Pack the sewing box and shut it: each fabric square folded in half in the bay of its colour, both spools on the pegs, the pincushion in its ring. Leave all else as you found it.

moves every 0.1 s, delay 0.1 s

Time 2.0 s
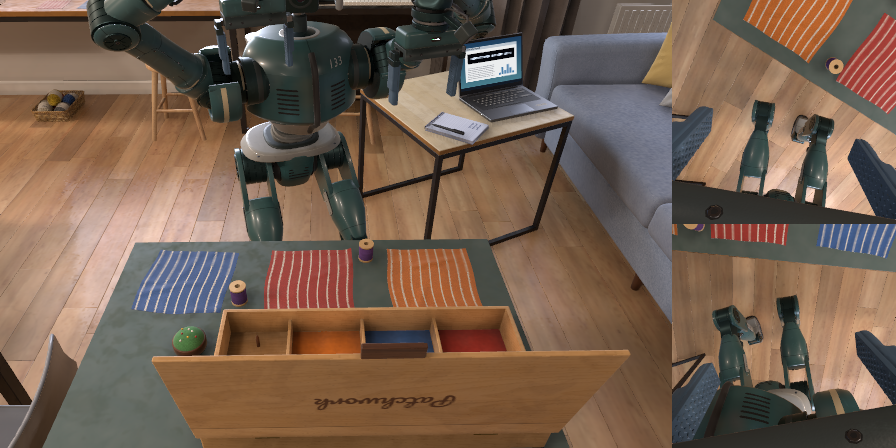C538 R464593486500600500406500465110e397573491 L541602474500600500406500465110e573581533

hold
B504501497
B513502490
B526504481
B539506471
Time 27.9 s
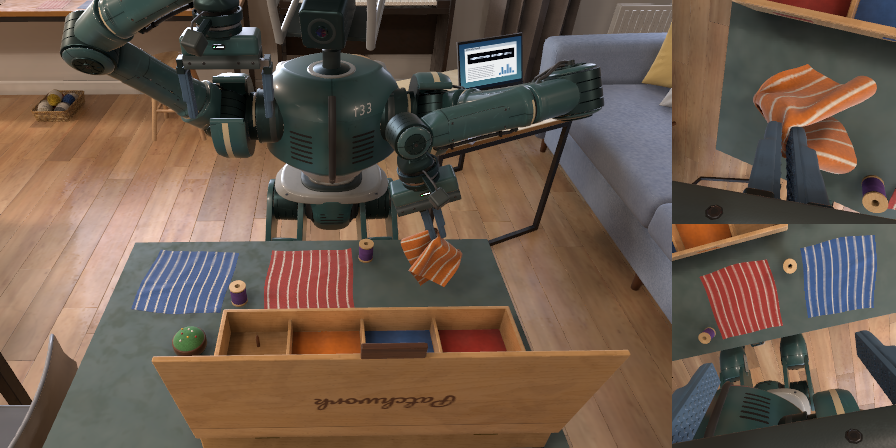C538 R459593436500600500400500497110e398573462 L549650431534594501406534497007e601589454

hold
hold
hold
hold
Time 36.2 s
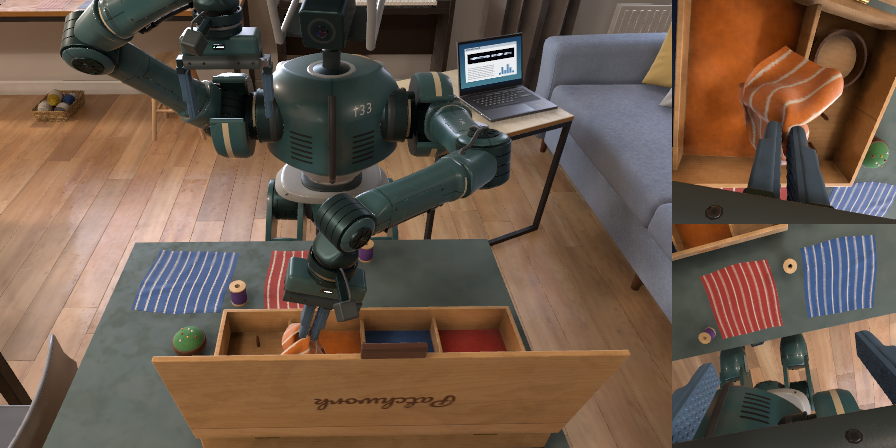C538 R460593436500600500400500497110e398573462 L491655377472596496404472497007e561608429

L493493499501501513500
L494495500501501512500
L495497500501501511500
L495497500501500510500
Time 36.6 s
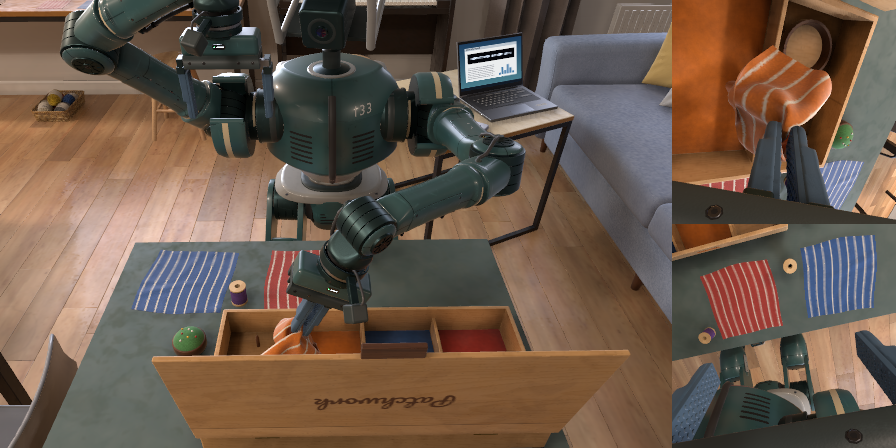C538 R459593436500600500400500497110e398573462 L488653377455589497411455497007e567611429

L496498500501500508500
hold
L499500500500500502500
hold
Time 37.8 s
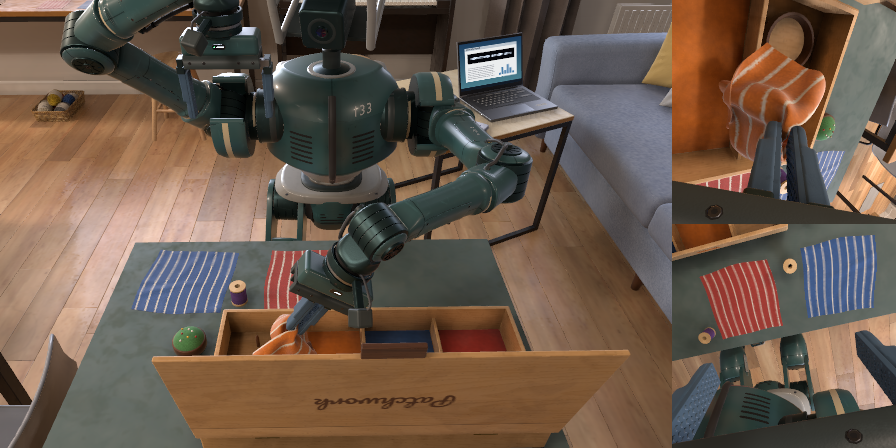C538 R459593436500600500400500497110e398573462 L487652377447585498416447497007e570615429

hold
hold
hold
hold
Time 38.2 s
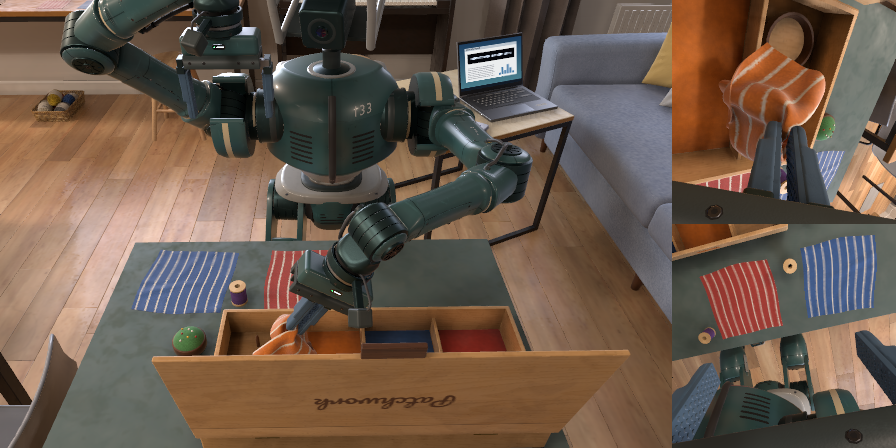C538 R459593436500600500400500497110e398573462 L487652377447585498416447497007e570615429

hold
hold
hold
L501505500500501501500
L502510500500501502500
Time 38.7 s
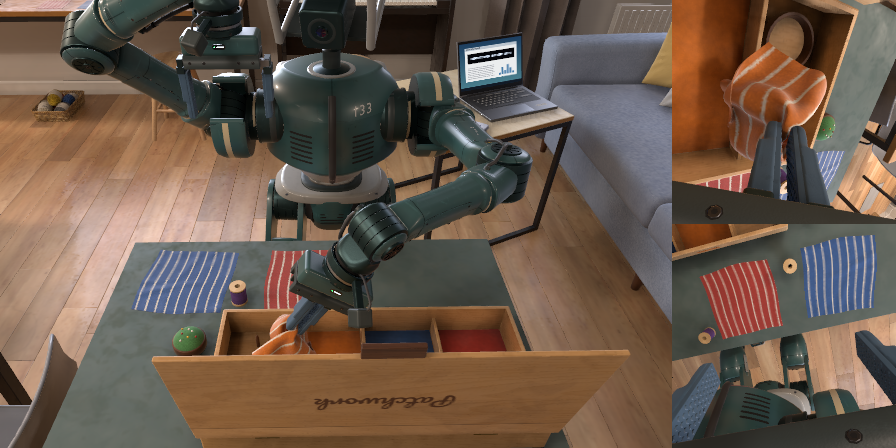C538 R459593436500600500400500497110e398573462 L487652377446584498416446497007e570615429

L503513500500500503500
L503513500500500503500
L504516500500500503500
L505518500500500503500
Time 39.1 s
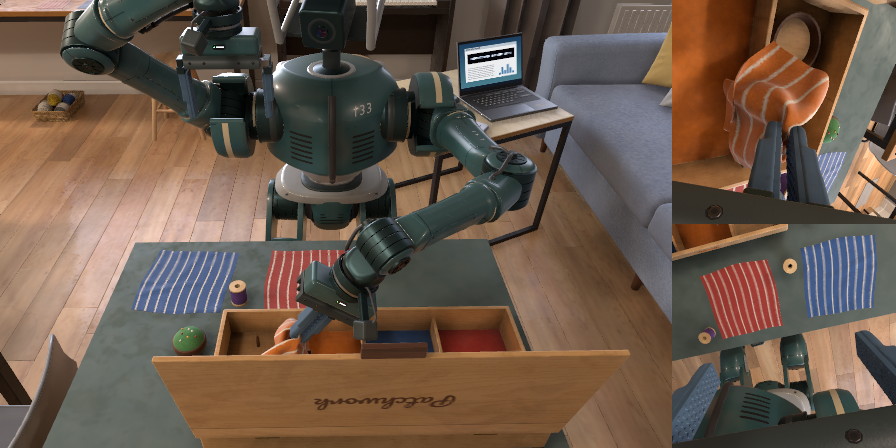C538 R460593436500600500400500497110e398573462 L488658377443582498418443498007e573618429

L508519499500500503500
L509519500500500503500
L511519500500500503500
L512518500
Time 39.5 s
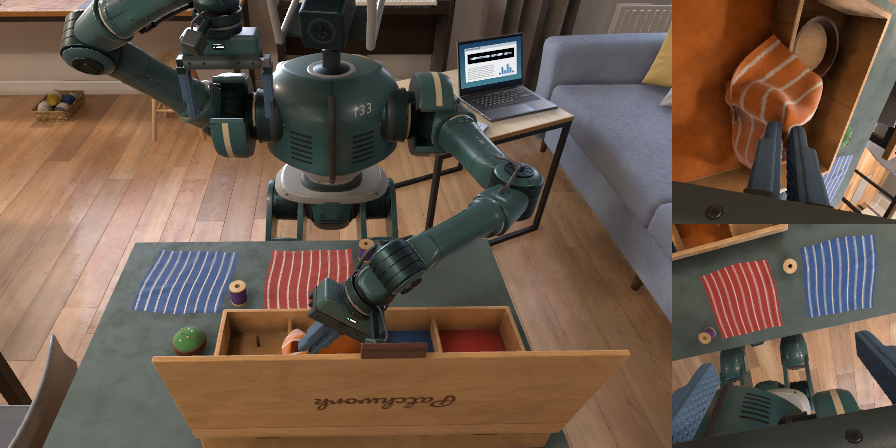C538 R459593436500600500400500497110e398573462 L491666377440580498420439498007e577624430

L513516500
L512515501
L512513500
L511512501500500499500
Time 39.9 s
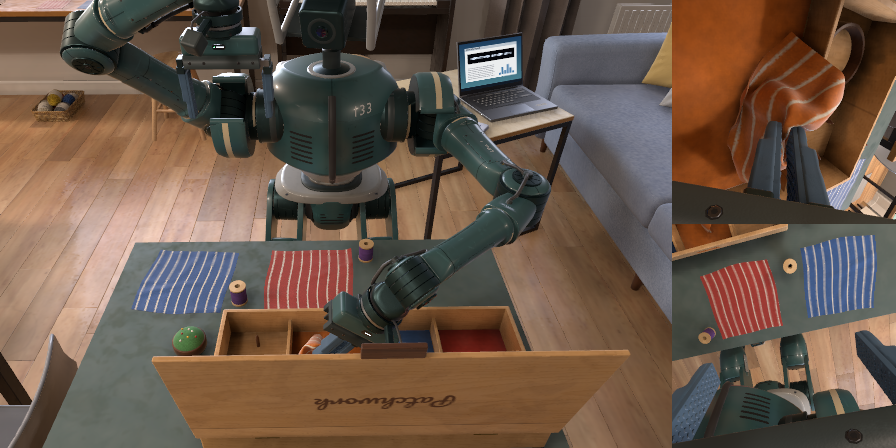C538 R459593436500600500400500497110e398573462 L496672377439579498421439498007e582629432

L510510501500500498500
L509508500500500497500
L506504500
hold
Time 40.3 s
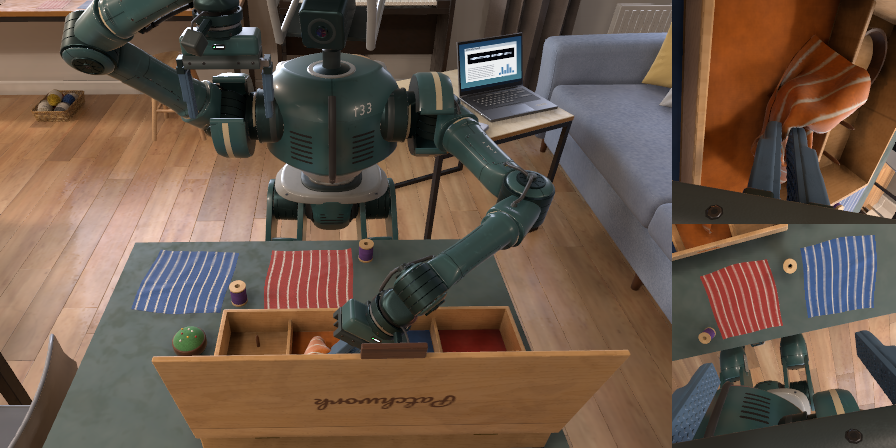C538 R459593436500600500400500497110e398573462 L500676377441581498419441498007e584630433

L500500500
hold
L500501500
L503502500500500499500e501495500
L507504500500500498500e503494501
L509506500500500496500e500497499
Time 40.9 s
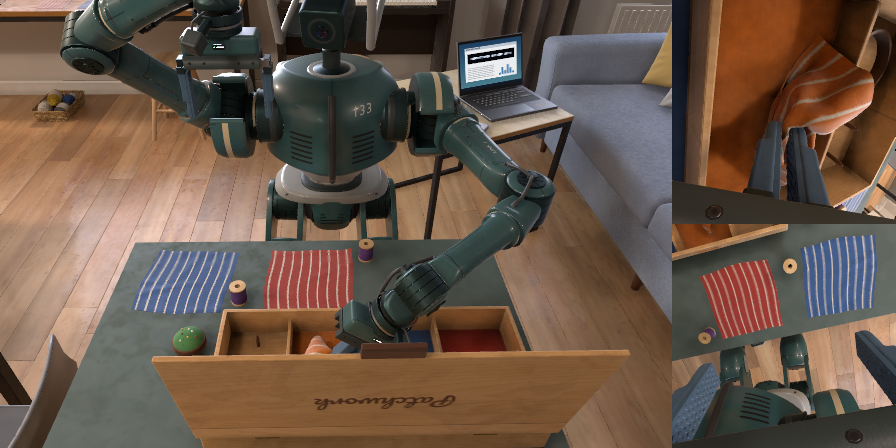C538 R459593436500600500400500497110e398573462 L501677377442581498419442498007e585630433

L509508500501500494500
L508509500500500492500
L507509500500500490500
L505508500500500488500
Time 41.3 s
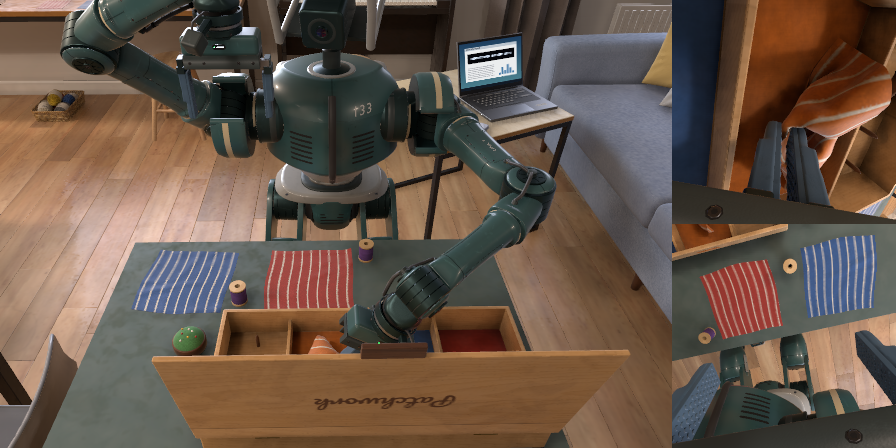C538 R460593436500600500400500497110e398573462 L505680377448586498414448498007e584628433

L504508500500500487500
L503506500500499488500
L503505501501499490500
L502502500500500494500
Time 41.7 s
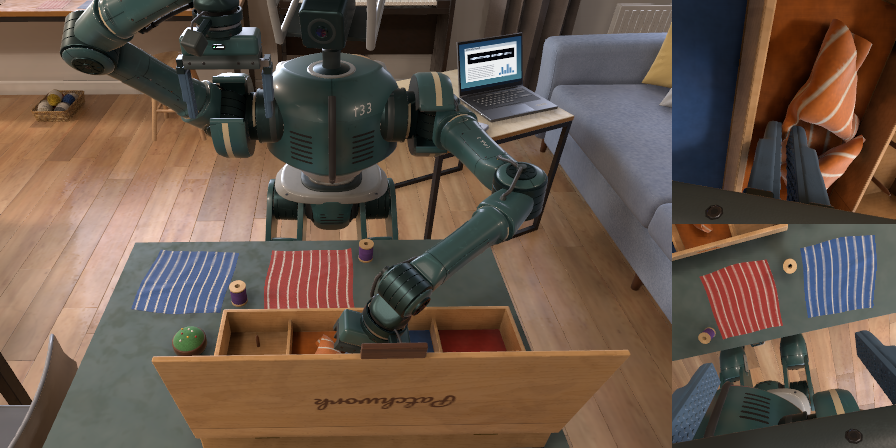C538 R459593436500600500400500497110e398573462 L506683377464593499407464497007e579625431

hold
L500500500
hold
L499500500500500500513
L497498500500500498500
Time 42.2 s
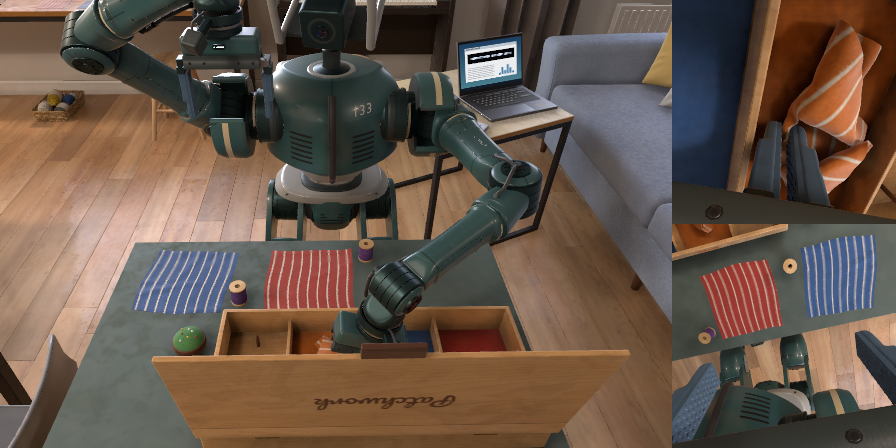C538 R459593436500600500400500497110e398573462 L507684377469595499405469497007e578623430

L495496500500500496515
L497493500500500495500
L500491500500500495500
L501488502501500495500
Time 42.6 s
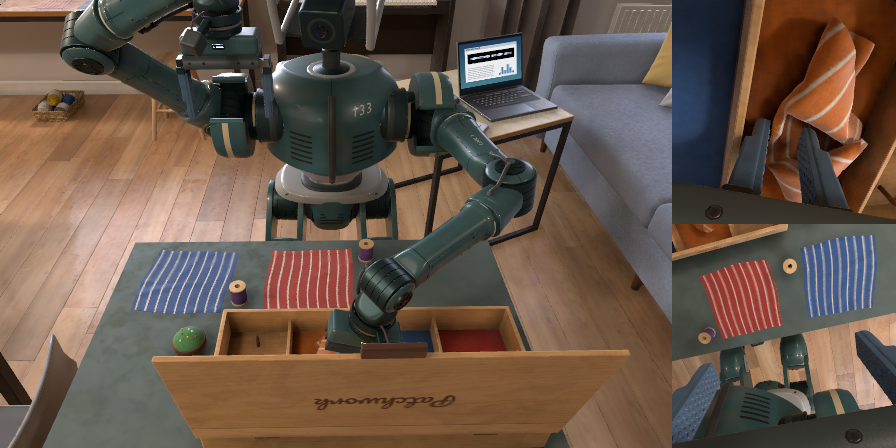C538 R459593436500600500400500497110e398573462 L506682377473596499404473497024e575622430

L502486503501500494503
L502484503500500494500
L501484504500500494500
L500484505500500494500
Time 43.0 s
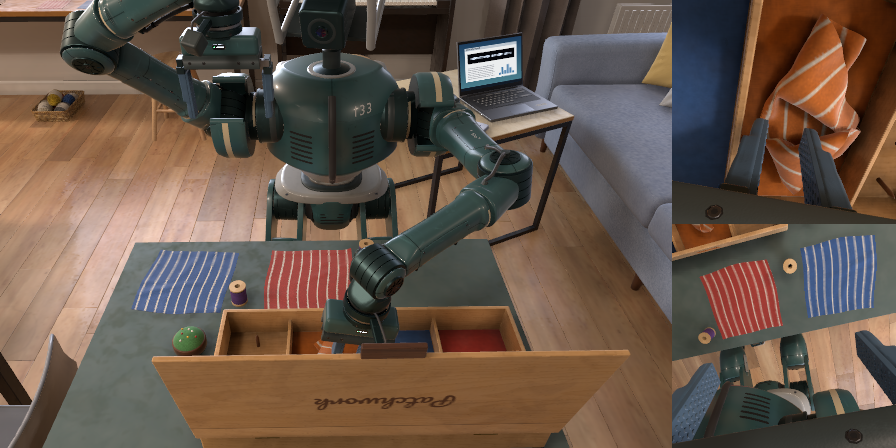C538 R459593436500600500400500497110e398573462 L506676378481598499402481497027e572617429

L499484506500500493500
L497484507500500494500
L495485509500500494503
L495487509500500495500
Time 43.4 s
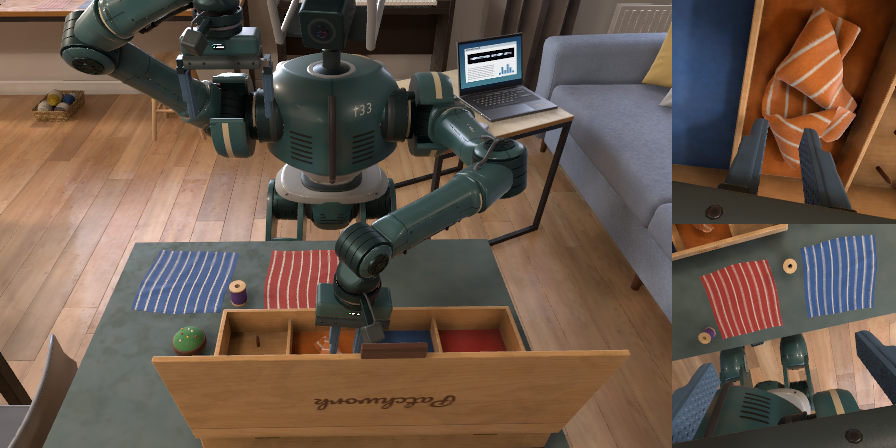C538 R459593436500600500400500497110e398573462 L506670381491600499401491497027e569612429

L494489509501500496500
L494490508501500497500
L494491508500500497500
L494492508500500497500
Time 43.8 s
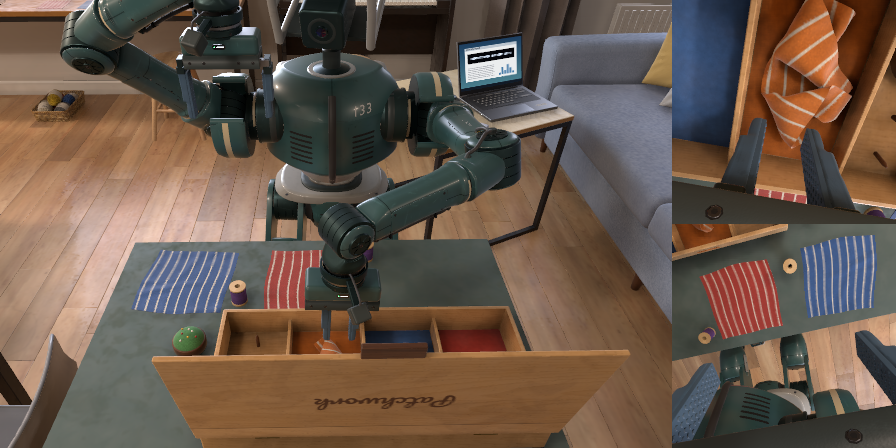C538 R459593436500600500400500497110e398573462 L503665384497600500400497496030e565608430

L495493506
L497496503
hold
hold
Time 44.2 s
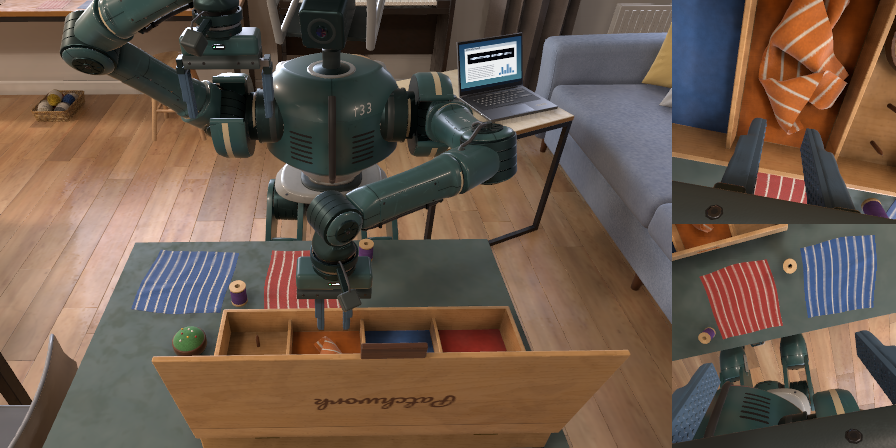C538 R459593436500600500400500497110e398573462 L501662387499600500400499496030e563606430

L497504506500500500508
L494509512500500500517
L493513515
L492516515500500500512
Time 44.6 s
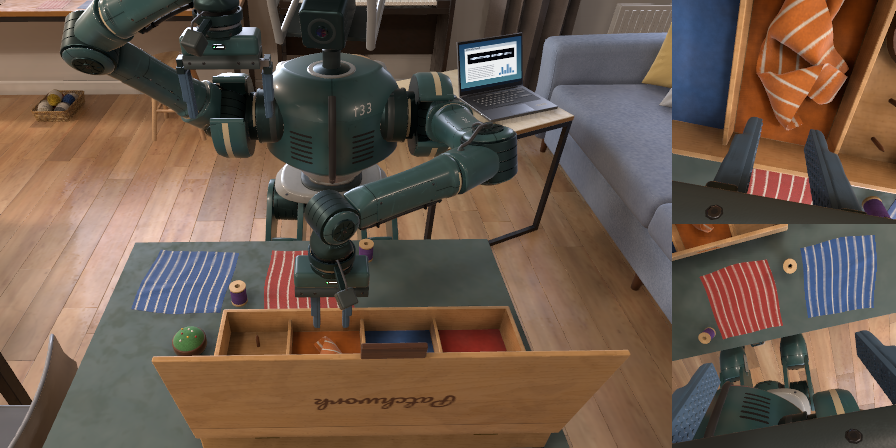C538 R459593436500600500400500497110e398573462 L500663389499600500400499497040e564606430

L493519514e499503499
L494522511
L497524506
L498525503
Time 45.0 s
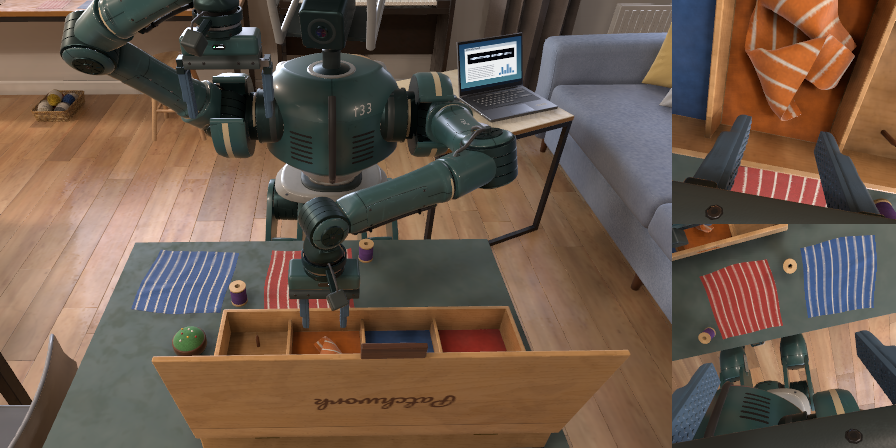C538 R459593436500600500400500497110e398573462 L497671395500600500400500497052e564608430

L499525502
L499524502
L500521502
L500517501
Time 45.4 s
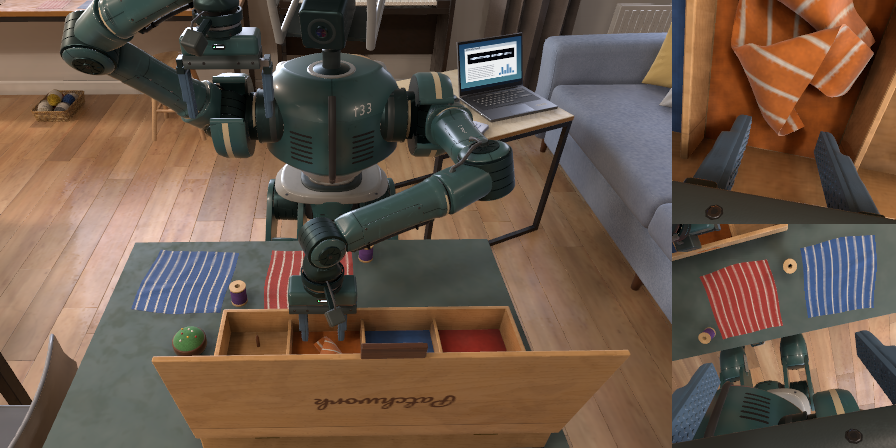C538 R459593436500600500400500497110e398573462 L497682396499600500400499497052e563613428

L500510500
L500504500
hold
hold
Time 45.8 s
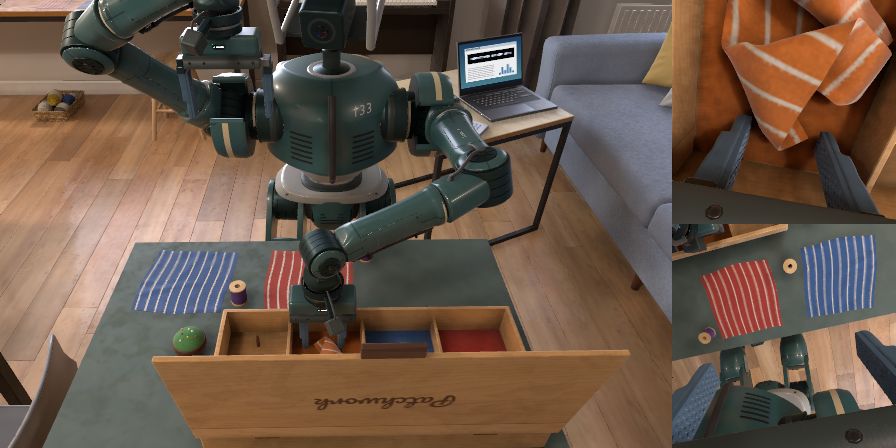C538 R459593436500600500400500497110e398573462 L497686396500600500400500496052e563616428

L500501500500500500460
L500500499500500500460
L499500500500500500460
L499500500500501500462
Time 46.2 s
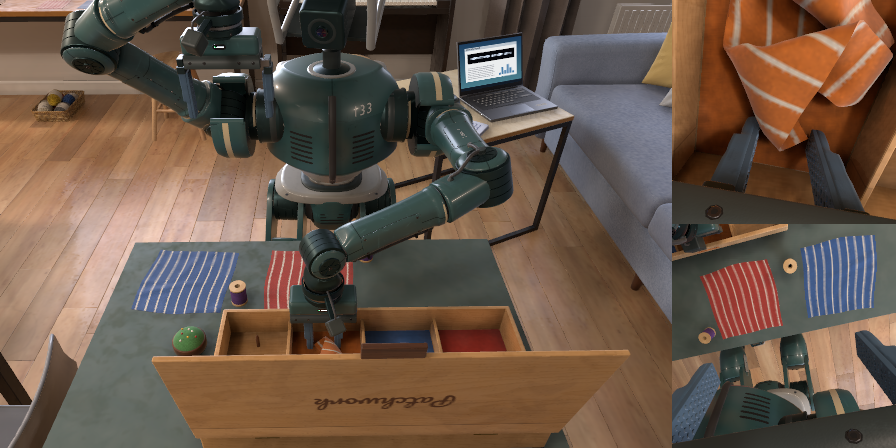C538 R460593436500600500400500497110e398573462 L497686396500600500400500496034e563616428

hold
hold
hold
hold
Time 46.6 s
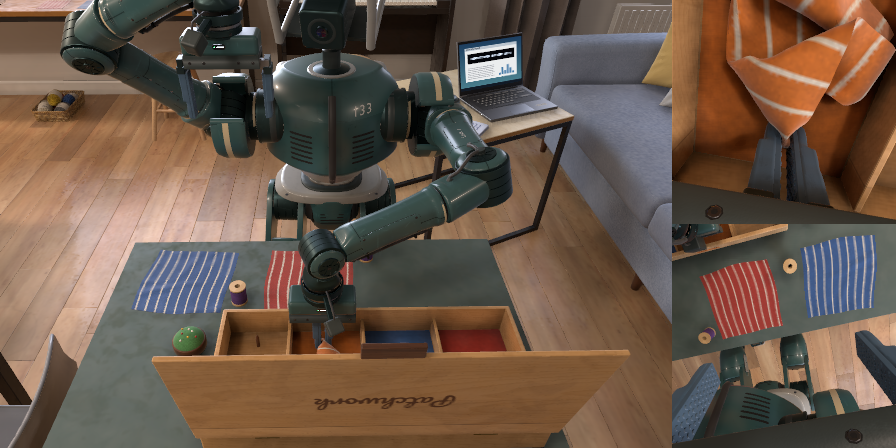C538 R459593436500600500400500497110e398573462 L497686396500600500400500497005e563616428

hold
hold
L501491498
L501482496
L501476495
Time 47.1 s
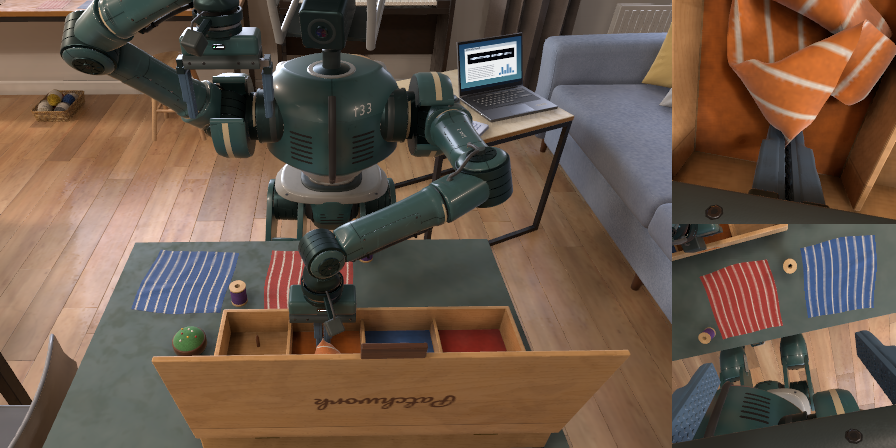C538 R459593436500600500400500497110e398573462 L497685396500600500400500497003e563615428

L501477495
L501475495
L502474496
L503472497
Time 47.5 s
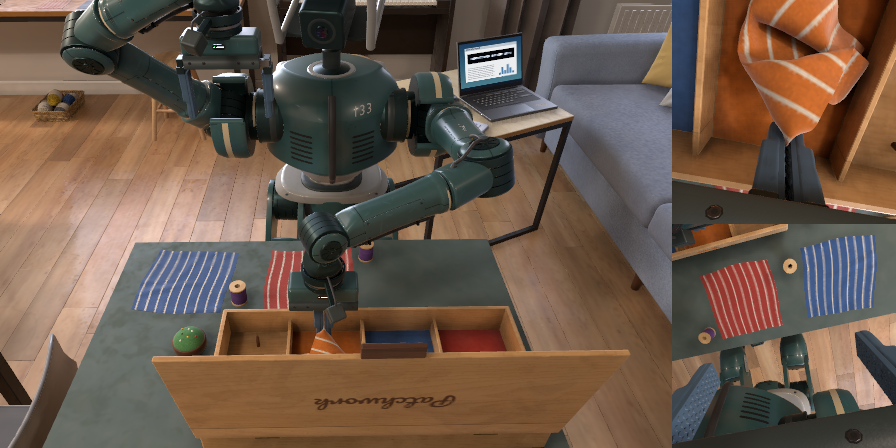C538 R459593436500600500400500497110e398573462 L497675394500600500400500497003e563611429

L504470496
L504468497
L504467497e500482505
L505465498
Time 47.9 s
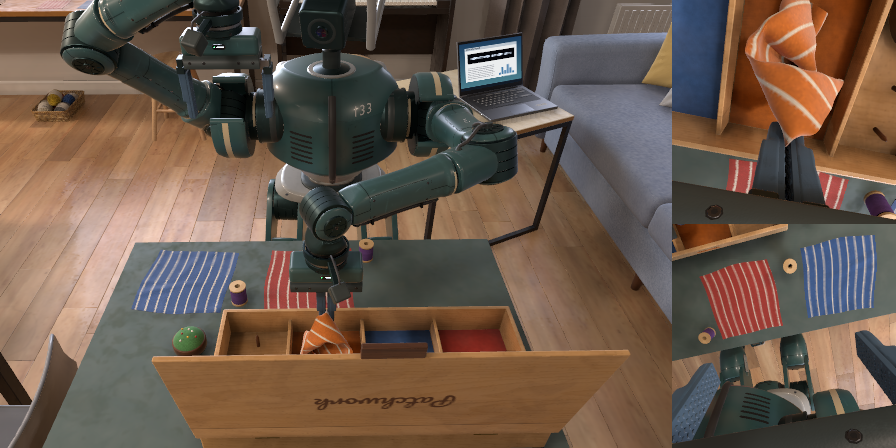C538 R459593436500600500400500497110e398573462 L499662393500600500400500497003e564605430

L506462499
L507458499499499501500
L509453500498499503500
L513450502497500504500
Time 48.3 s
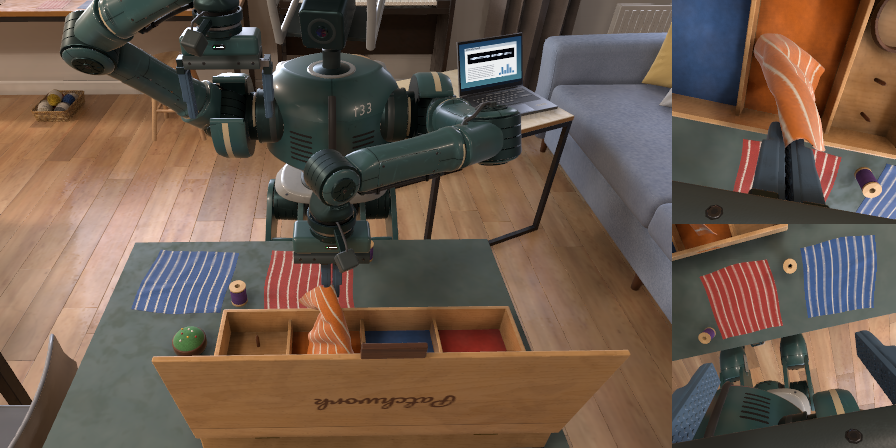C538 R459593436500600500400500497110e398573462 L501646392499600499400499497003e565598433

L515450503497500505500
L517454504496500506500
L518461505496500507500
L520474507497500506500e526490513
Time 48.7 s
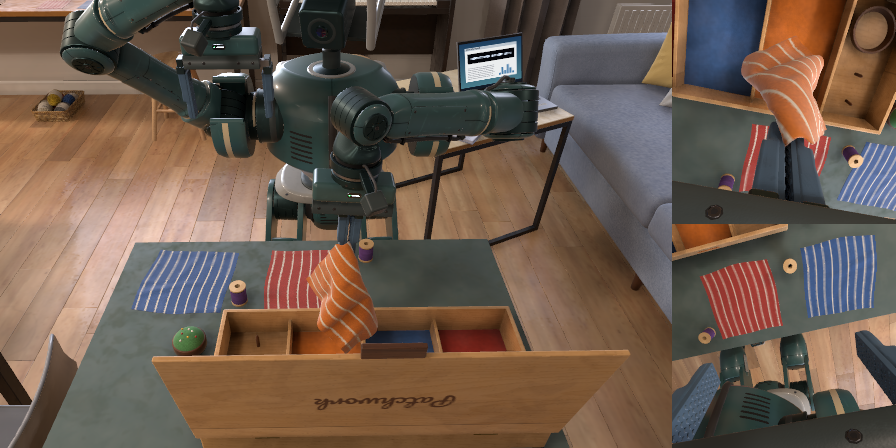C538 R459593436500600500400500497110e398573462 L507626393492599494400492497003e572590438

L521485509498500505500
L521493513499500504500
L520496517499500504500
L521497521499500503500
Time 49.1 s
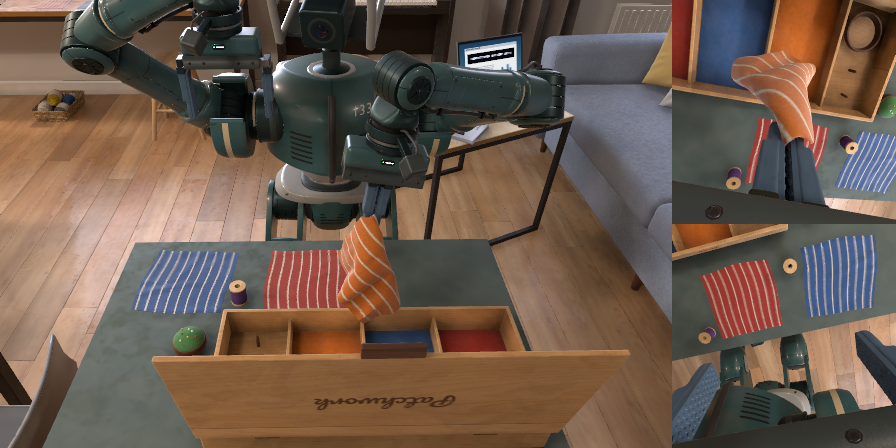C538 R459593436500600500400500497110e398573462 L516618397484598490401484497003e583588443

L521498524500500503500
L521498527500500503500
L520498529500500502500
L520498530500500502500
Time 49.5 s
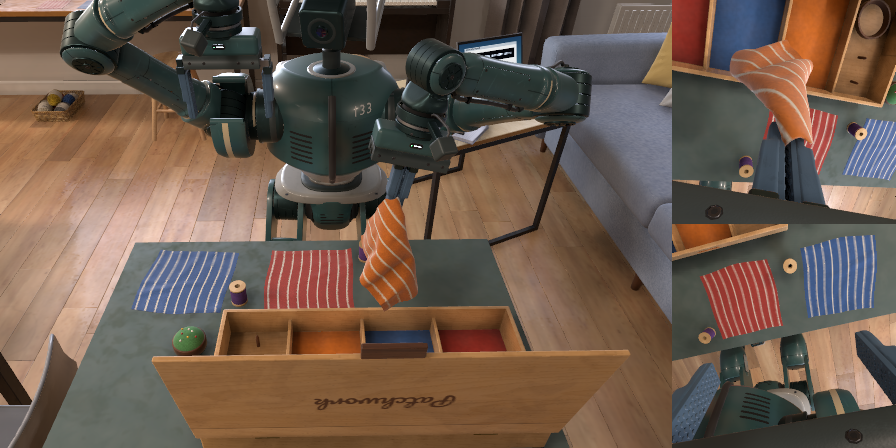C538 R459593436500600500400500497110e398573462 L524617407479597489402479497003e596590449

L519498531501500502500
L518499530501500502500e524504521
L517499529e521503521
L516499528501500501500e519505519
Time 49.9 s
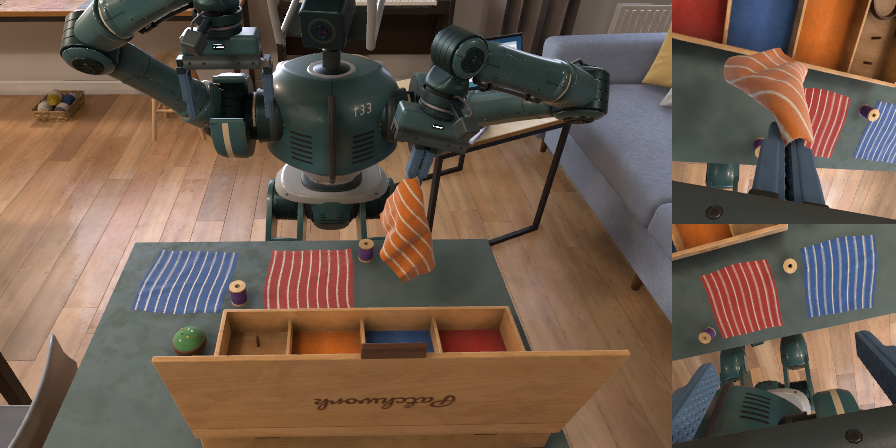C538 R460593436500600500400500497110e398573462 L532616420477597489403476497003e607592457

L516500528501500501500e519507519
L516500527502500502500
L514499525
L509499516
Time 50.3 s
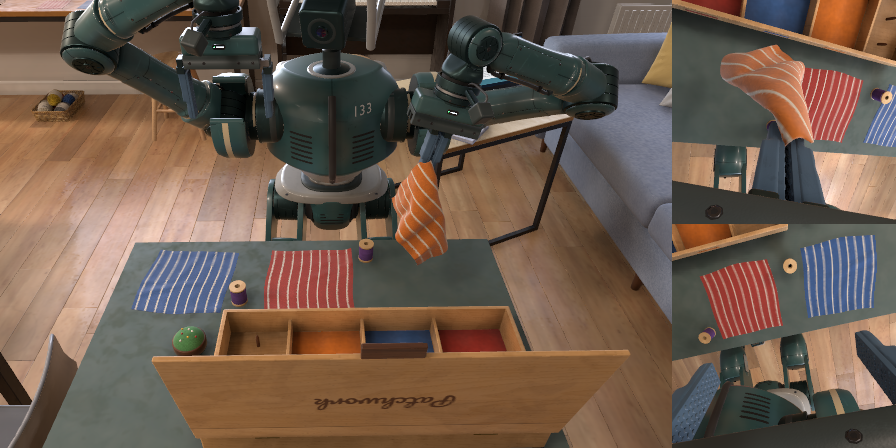C538 R460593436500600500400500497110e398573462 L539616432475596490403474497003e615594466

hold
hold
hold
hold
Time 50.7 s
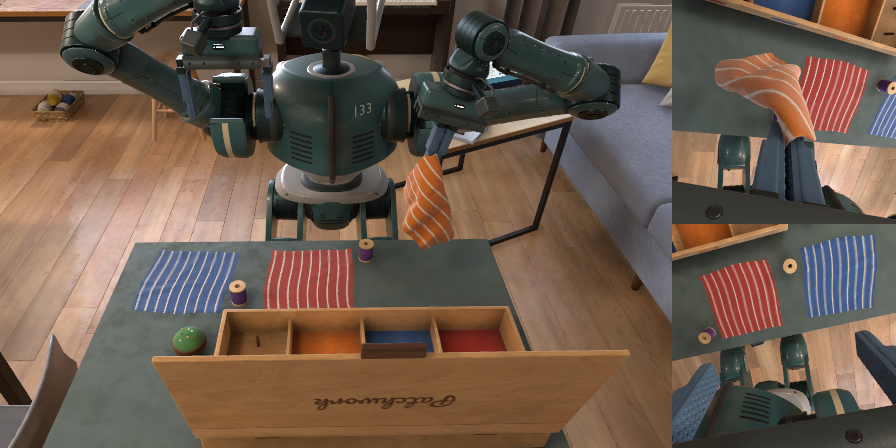C538 R459593436500600500400500497110e398573462 L541616436475596490403474497003e617596468

hold
hold
hold
hold
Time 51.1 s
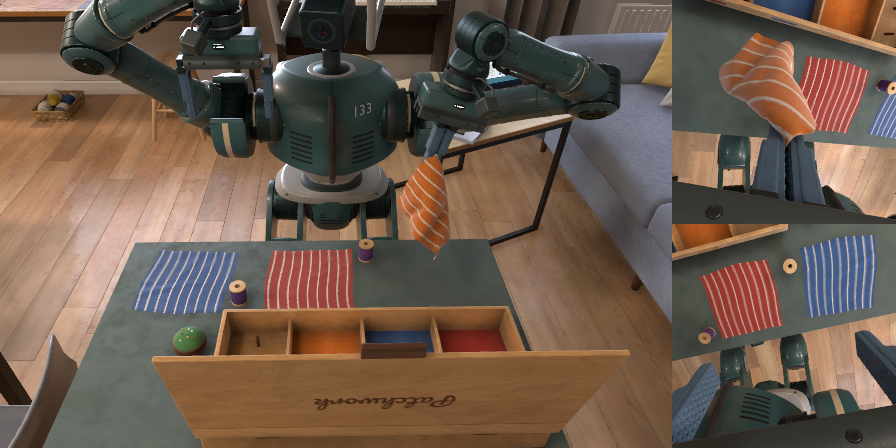C538 R459593436500600500400500497110e398573462 L541616436475596491403474497003e617596468

hold
hold
hold
hold
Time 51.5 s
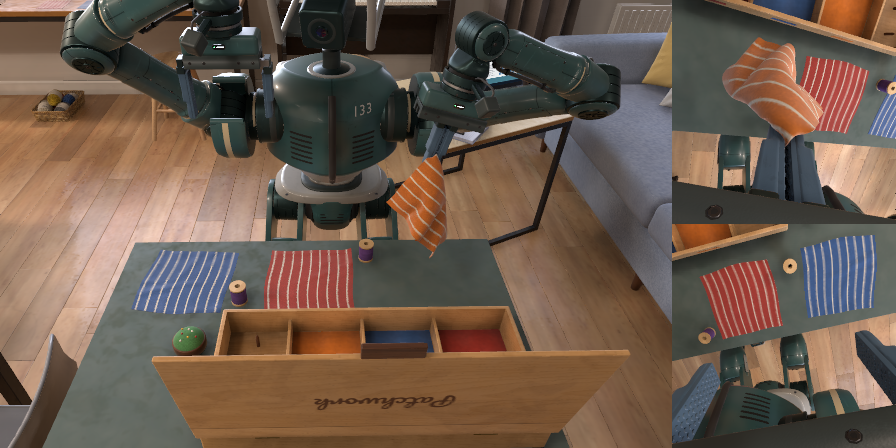C538 R459593436500600500400500497110e398573462 L541616436475596491403474497003e617596468

hold
hold
hold
hold
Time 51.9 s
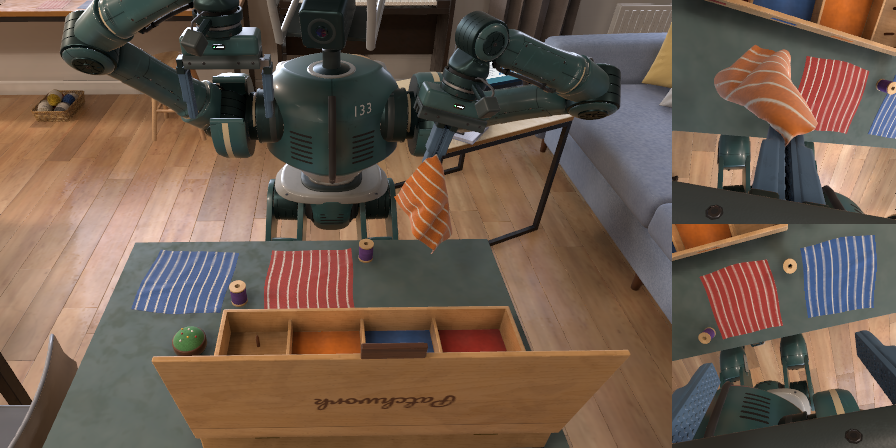C538 R459593436500600500400500497110e398573462 L541616436475596491403474497003e617596468

hold
hold
hold
hold
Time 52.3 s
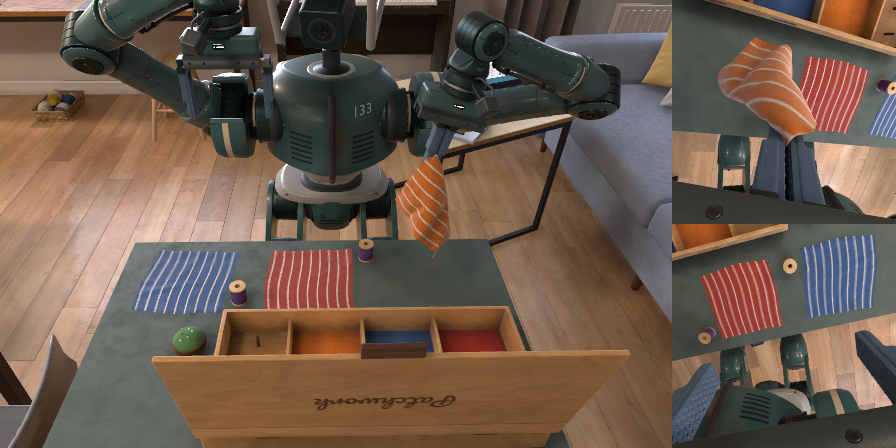C538 R459593436500600500400500497110e398573462 L541616436475596491403474497003e617596468

hold
hold
hold
hold
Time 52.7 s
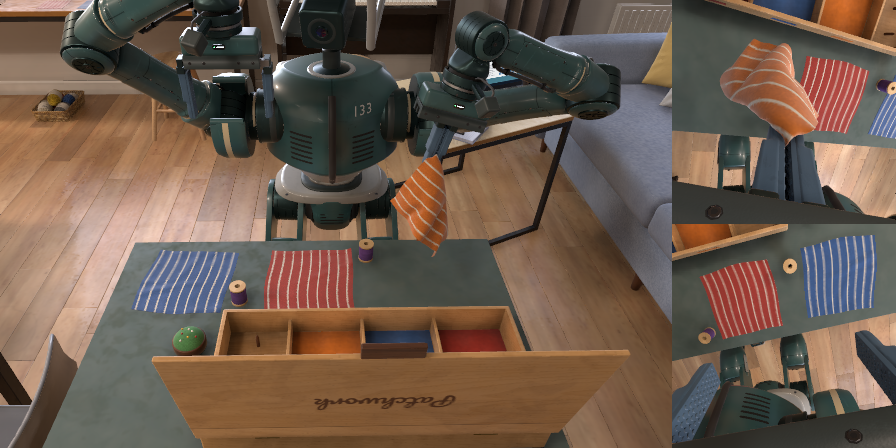C538 R459593436500600500400500497110e398573462 L541616436475596490403474497003e617596468

hold
hold
hold
hold
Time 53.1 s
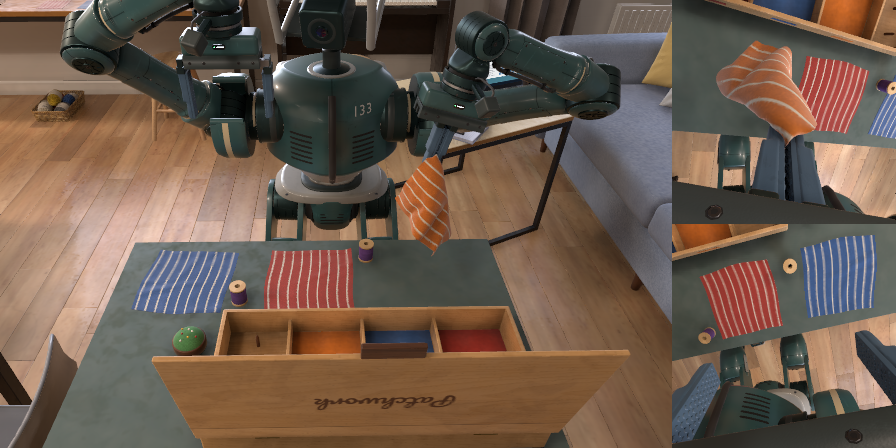C538 R459593436500600500400500497110e398573462 L541616436475596490403474497003e617596468

hold
hold
hold
hold
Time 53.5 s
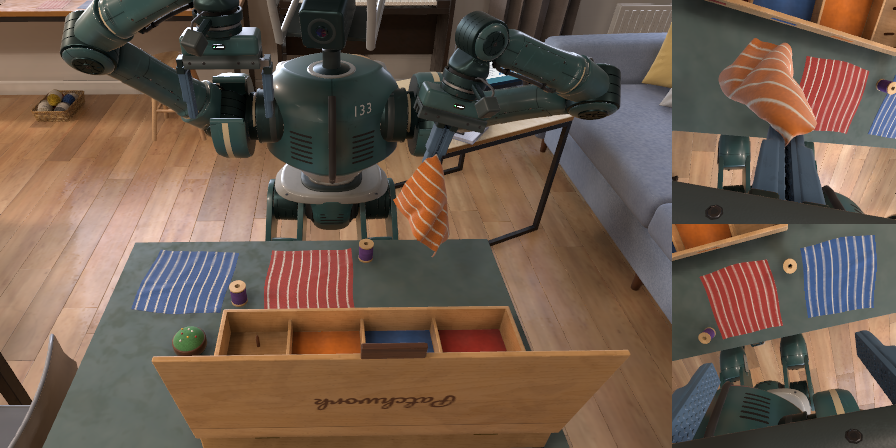C538 R459593436500600500400500497110e398573462 L541616436475596490403474497003e617596468

hold
hold
hold
hold
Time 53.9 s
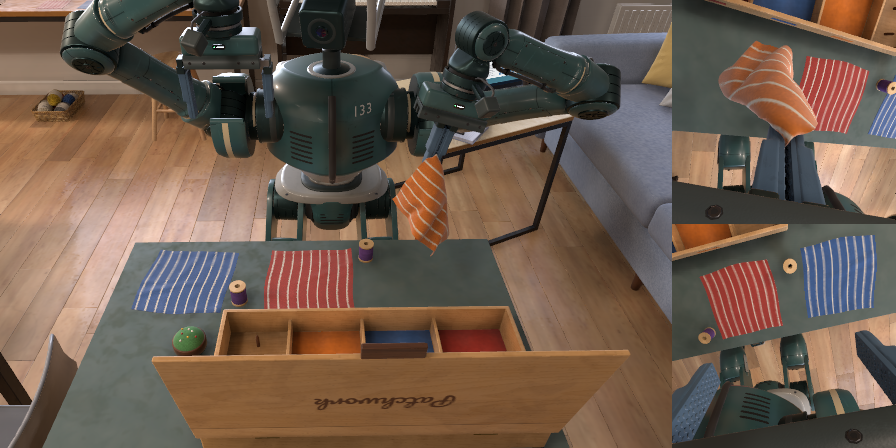C538 R459593436500600500400500497110e398573462 L541616436475596490403474497003e617596468

hold
hold
hold
hold
